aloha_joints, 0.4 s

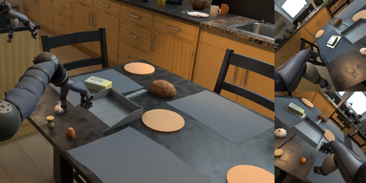R joints 38 63 -46 121 -138 71 -130, 501 -267 149, 0 0 -100, 100 2 0, 58, tips 15 14 125, 21 86 126, 4 88 125, -12 89 122, -28 91 109. L joints 61 45 -46 122 49 -101 55, 514 203 280, 1 0 -100, -100 0 -1, 96, tips 15 12 123, 21 -106 124, 4 -106 125, -13 -107 122, -28 -104 102. Torso joints 680. Camera 2 -1147 711, 61 66 -44, 76 -65 7
[1.069, 0.780, -0.807, 2.130, 0.847, -1.769, 0.958, 1.00, 0.015, 0.012, 0.123, 0.021, -0.106, 0.124, 0.004, -0.106, 0.125, -0.013, -0.107, 0.122, -0.028, -0.104, 0.102, 0.658, 1.107, -0.806, 2.111, -2.401, 1.237, -2.269, 0.61, 0.015, 0.014, 0.125, 0.021, 0.086, 0.126, 0.004, 0.088, 0.125, -0.012, 0.089, 0.122, -0.028, 0.091, 0.109, 0.680]

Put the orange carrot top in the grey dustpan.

[1.059, 0.804, -0.793, 2.134, 0.858, -1.760, 0.946, 1.00, 0.015, 0.012, 0.123, 0.021, -0.106, 0.124, 0.004, -0.106, 0.125, -0.013, -0.107, 0.122, -0.028, -0.104, 0.102, 0.592, 1.009, -0.883, 2.065, -2.568, 1.195, -2.206, 0.70, 0.015, 0.006, 0.125, 0.021, 0.087, 0.125, 0.004, 0.088, 0.125, -0.012, 0.089, 0.122, -0.028, 0.091, 0.109, 0.680]
